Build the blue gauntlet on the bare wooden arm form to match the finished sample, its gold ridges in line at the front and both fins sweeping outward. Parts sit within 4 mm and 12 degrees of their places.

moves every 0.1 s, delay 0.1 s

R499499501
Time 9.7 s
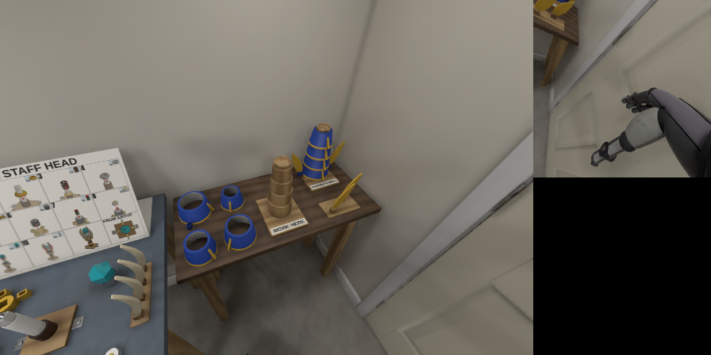C542 R640582250500600500544500590081t513490603i518589604m503589605r489590602e597586184 E526542

E509510
E529535
E554564
E570584
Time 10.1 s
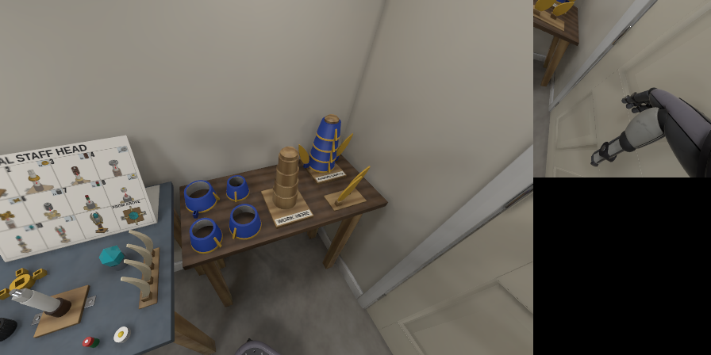C548 R642580238500600500553500585081t513490603i518589604m503589605r489590602e592584177 E531549

E569582
E550559
hold
hold
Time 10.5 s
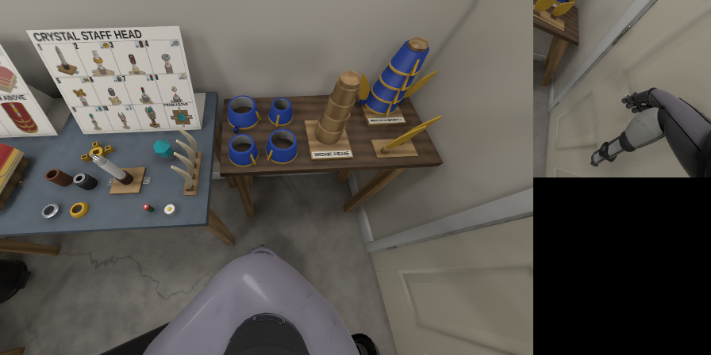C565 R639575208500600500571500570081t513490603i518589604m503589605r489590602e577579160 E545565

hold
hold
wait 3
B500500504
B501499514
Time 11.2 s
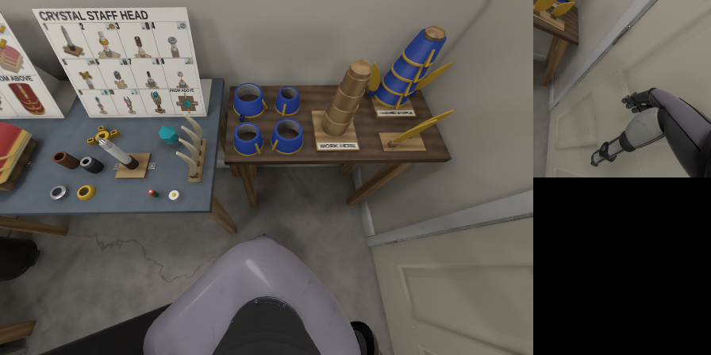C566 R639574207500600500572500569081t513490603i518589604m503589605r489590602e576579160 E546566

B503497526
R500500501 B504496537
B505495547
B506494556
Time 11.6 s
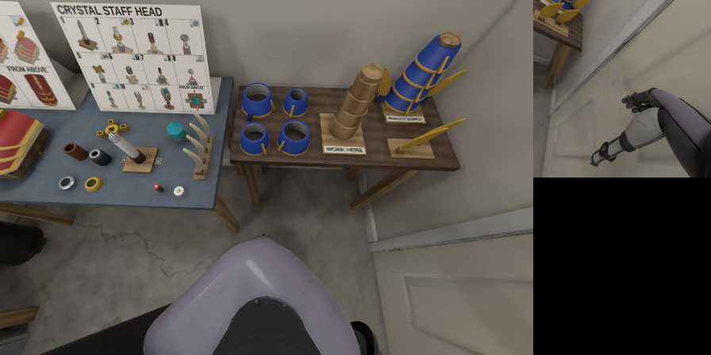C566 R639574207500600500572500569081t513490603i518589604m503589605r489590602e578579161 E546566

B507494564
B507494571
B508493576
B508492579
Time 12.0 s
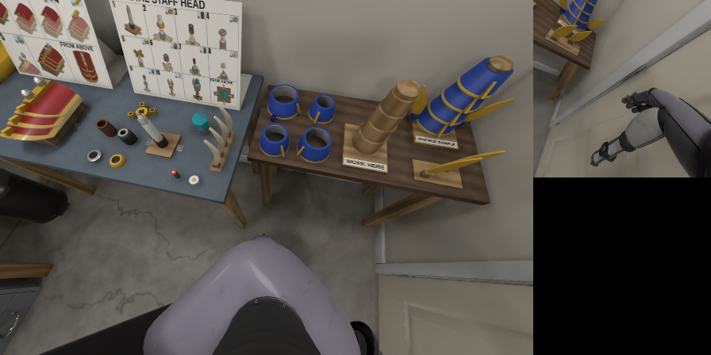C566 R639574206500600500572500569081t513490603i518589604m503589605r489590602e578579162 E546566

B508492580
B508492580
B509493578
B508493574
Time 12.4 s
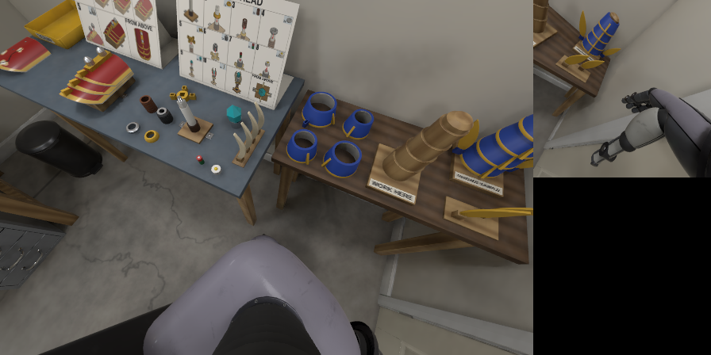C566 R639574207500600500572500569081t513490603i518589604m503589605r489590602e578579162 E546566

B507493568
B506494561
B506495553
B504496543
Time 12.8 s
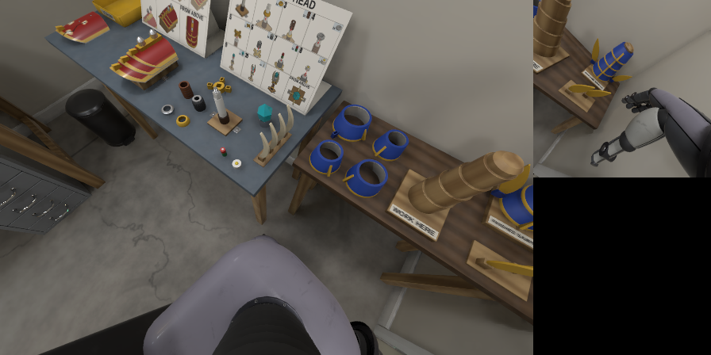C566 R639574207500600500572500569081t513490603i518589604m503589605r489590602e577579161 E546566

B503497532
B502498521
hold
hold
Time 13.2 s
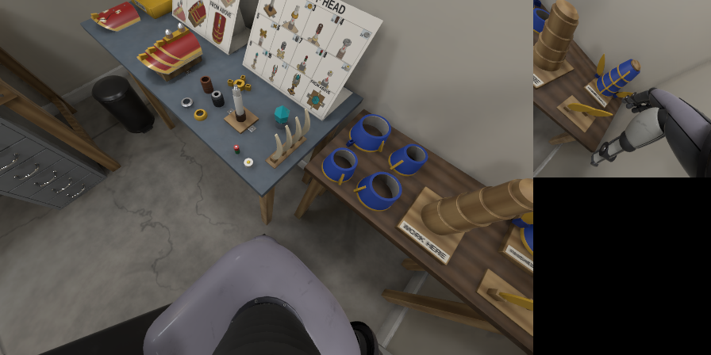C566 R639574206500600500572500569081t513490603i518589604m503589605r489590602e576579159 E546566

hold
hold
hold
E499500
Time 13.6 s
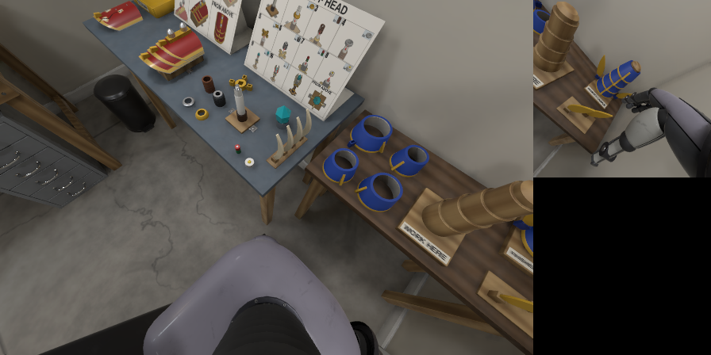C566 R639574206500600500572500569081t513490603i518589604m503589605r489590602e576579159 E546566

E486496
E460487
E426476
E393465
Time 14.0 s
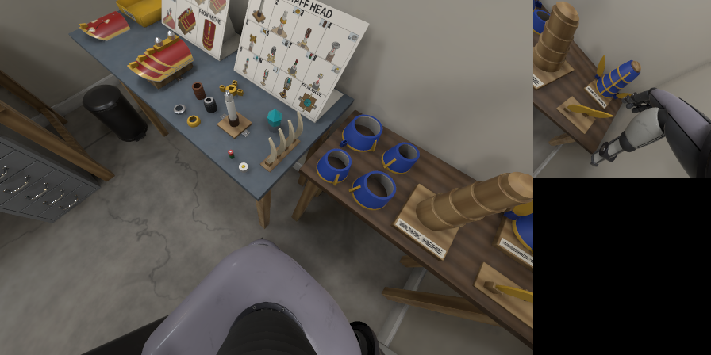C563 R642575225500600500562500578081t513490603i518589604m503589605r489590602e585579170 E538564

E369457
E357453
E359454
E374459
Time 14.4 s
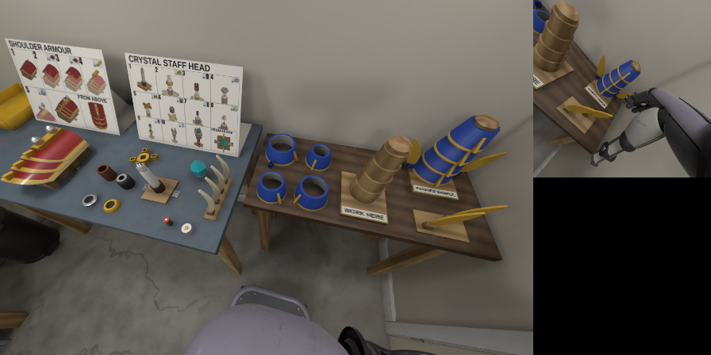C552 R624578301500600500510500599081t513490603i518589604m503589605r489590602e606583224 E505553

E401468
E437479
hold
hold
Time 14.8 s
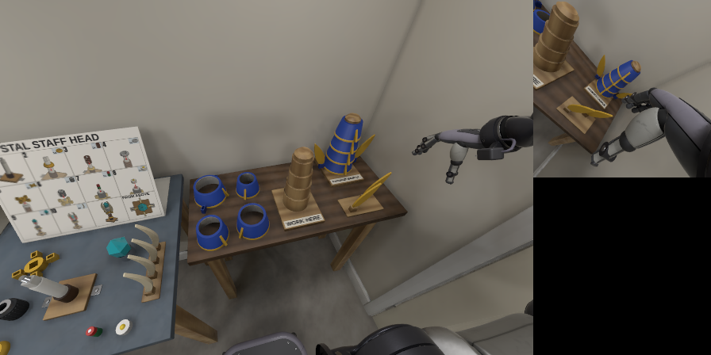C546 R593580338500600500476500597081t513490603i518589604m503589605r489590602e602585260 E486546

hold
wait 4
Rt500498500i500503499m500501500
Rt500492496i500509495m500506497r500503499
Rt499486492i500515491m500513492r500510495
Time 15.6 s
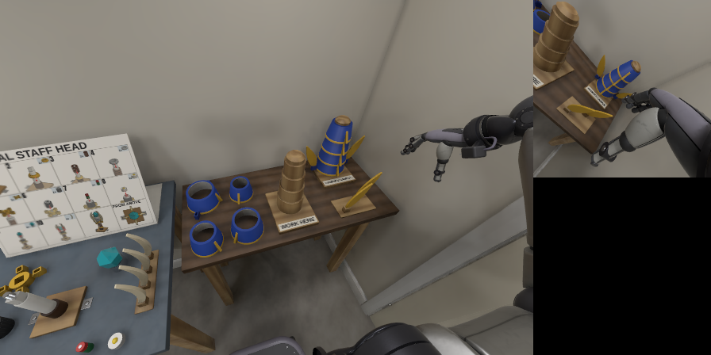C546 R592581339500600500475500597081t512488603i518590604m503590605r489590602e602585261 E485546

Rt500483488i500516489m500515490r500515490
Rt499486489i500515488m500515489r500515489
Rm500510492
Rt500496496r500508494
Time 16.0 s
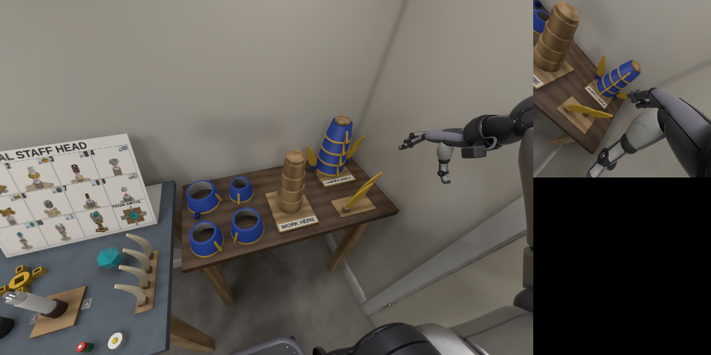C546 R592581339500600500475500597081t512471591i518607594m503607594r489605592e602585261 E485546

Rt501499499
hold
R497498501
R492496504502497501500
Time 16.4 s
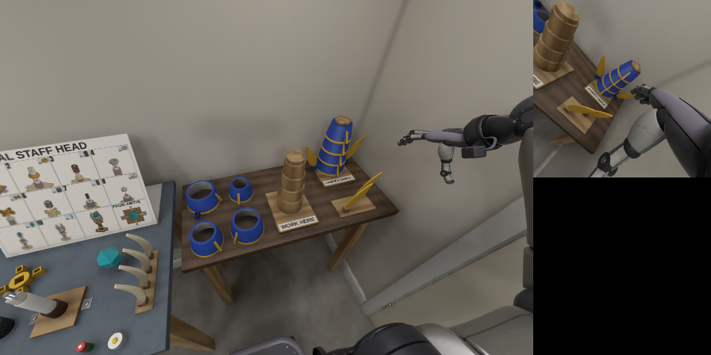C546 R592581339500600500475500597081t513469589i518610590m503610591r489611588e602585261 E485546

R483492508505494502500
R471486513508490503500
R458481517510487505500
R445476520512483507500
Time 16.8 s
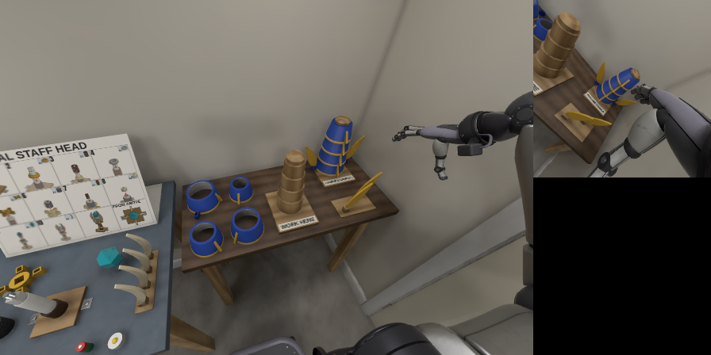C546 R587578342498600505469495595081t513469589i518610590m503610591r489611588e602583262 E485546

R432473521514480511500
R419470520515478515500
R408468516514477519500
R399467511512477523500
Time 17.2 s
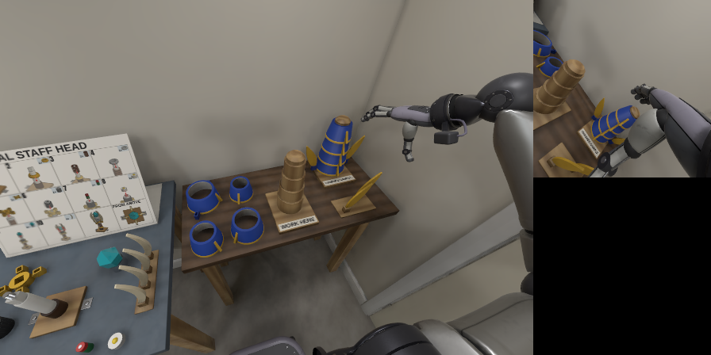C546 R561568350481596520448473581081t513469589i518610590m503610591r489611588e601573267 E485546

R393466505510478528500e489471521
R391468500506480532500
R394470498501484535500
R399474498495489537500
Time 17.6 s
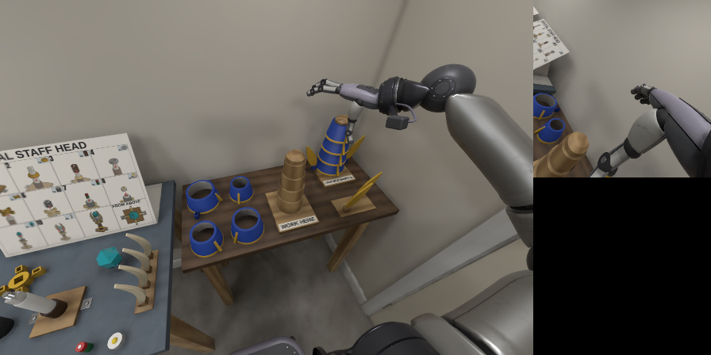C546 R523555352447582520442447562081t513469589i518610590m503610591r489611588e596562275 E485546

R407480501490495537500
R416490505484502535500
R425502510480508532500
R435516515476513527500
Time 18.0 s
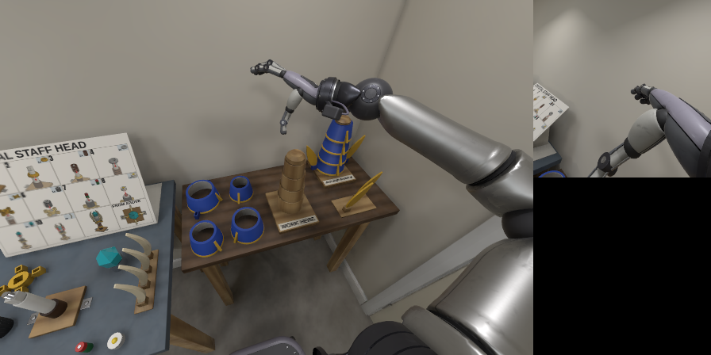C546 R491548353417554508465436568081t513469589i518610590m503610591r489611588e587555286 E485546

R444531517473517522500e467490531
R454545517471521515500e467495530
R463558515470523508500
R471567510471523501500e468502525
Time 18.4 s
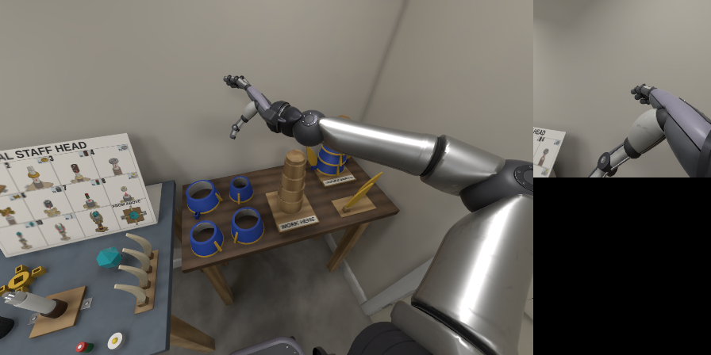C546 R472559359407535512495456590081t513469589i518610590m503610591r489611588e576553297 E485546

R479569504473522497500
R485568497476520493500e472505519
R491562493479518491500
R495555489483515490500e479506513
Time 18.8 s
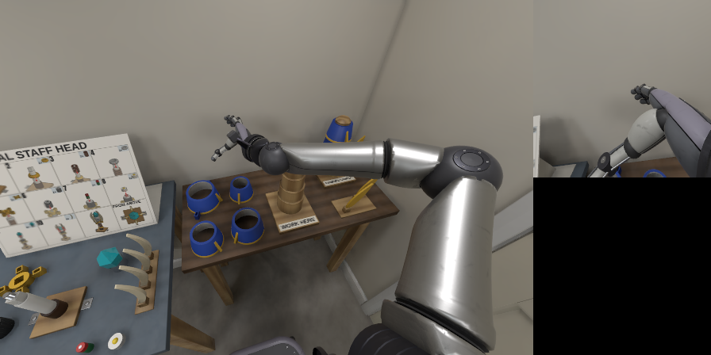C546 R465583361413543523519486597081t513469589i518610590m503610591r489611588e566554304 E485546

R498545489486512491500
R500532490490508492500
R500520493494505495500
hold
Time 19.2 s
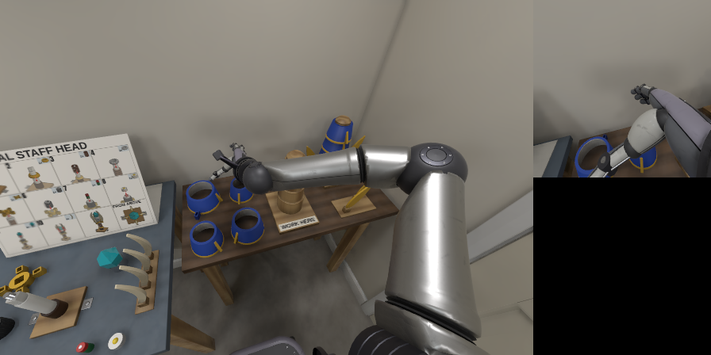C546 R465599358421556526531499595081t513469589i518610590m503610591r489611588e561555306 E485546

hold
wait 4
R498498498
hold
hold
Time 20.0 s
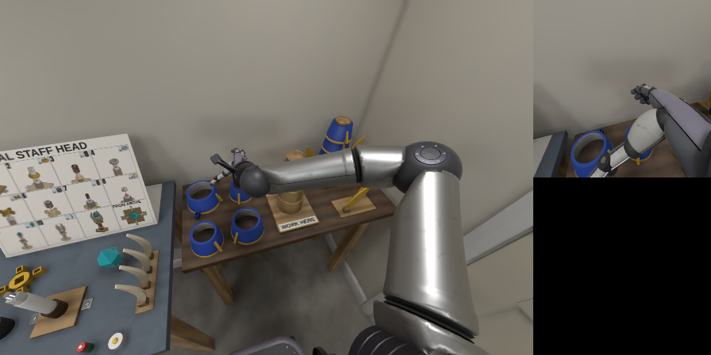C546 R465600358422557527533500595081t513469589i518610590m503610591r489611588e560555307 E485546

hold
hold
R496505501e497506503
R492511502
R487519504
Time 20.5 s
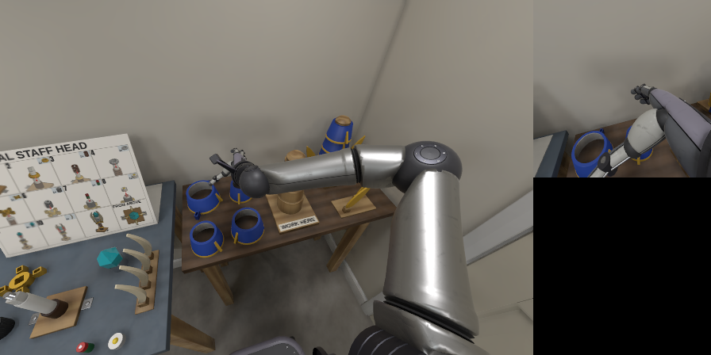C546 R464601358422557527533500595081t513469589i518610590m503610591r489611588e559556307 E485546

R484524506
R481529507
R479532508
R477533508
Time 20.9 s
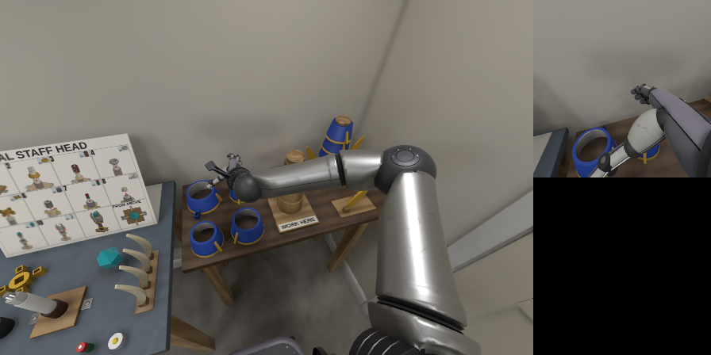C546 R459610360422557527532500595081t513469589i518610590m503610591r489611588e552561311 E485546

R477534508
R478533508
R479532508
R482528506
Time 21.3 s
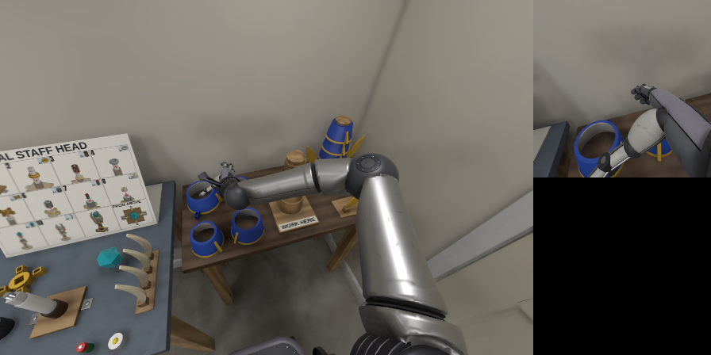C546 R451622363422557527533500595081t513469589i518610590m503610591r489611588e542569314 E485546

R484523505e483520502
R488517504
R491512503
R495507501
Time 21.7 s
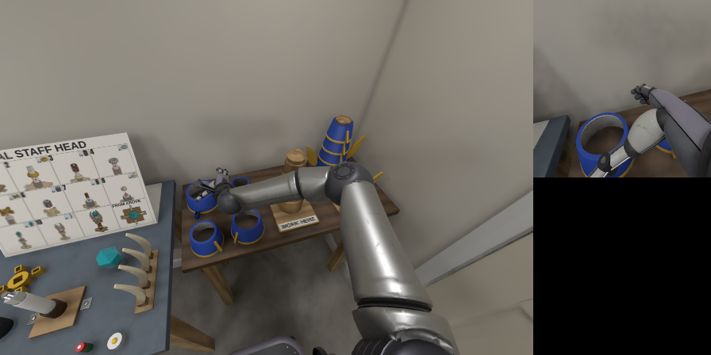C546 R446628366422557527533500595081t513469589i518610590m503610591r489611588e537573315 E485546

hold
hold
hold
hold
R500499499
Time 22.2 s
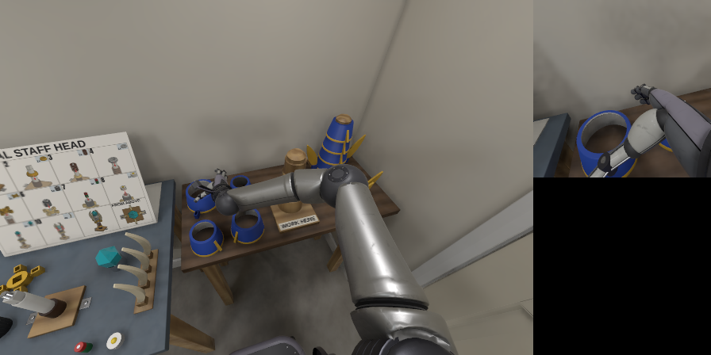C546 R445630366422557527533500595081t513469589i518610590m503610591r489611588e536574315 E485546

hold
R501499499
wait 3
R498504500
R496510500
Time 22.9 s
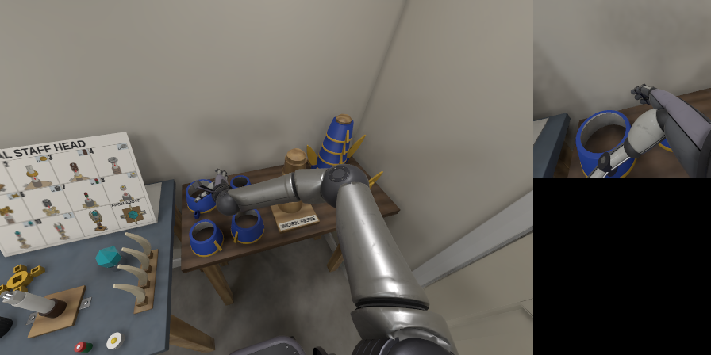C546 R445630366422557527533500595081t513469589i518610590m503610591r489611588e536574315 E485546

R493518501
R492522502
R492523502
R493521502
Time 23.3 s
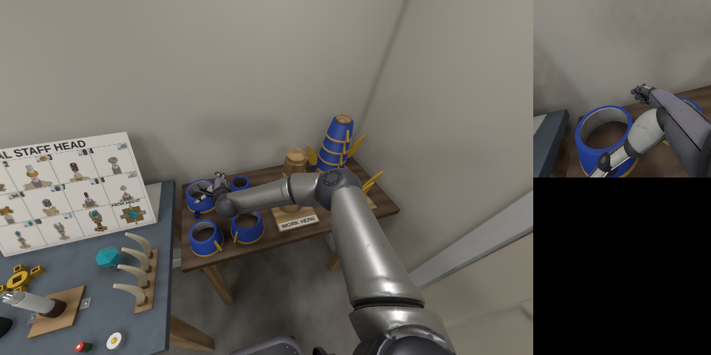C546 R443636367422557527533500595081t513469589i518610590m503610591r489611588e532579314 E485546

R494516501
R495512501
hold
hold
